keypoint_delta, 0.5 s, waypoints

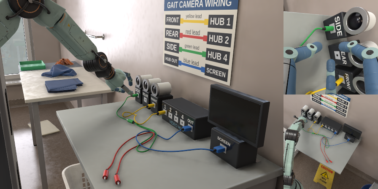R -64 332 1184, 46 61 64, 88 -39 -26, 36, tips 0 -26 146, 22 13 146, -22 13 146. Base. Camera 427, 0 29 96, 100 0 0

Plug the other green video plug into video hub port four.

R558500393391501503385511561t500500500i500500499m500501500 B500500500
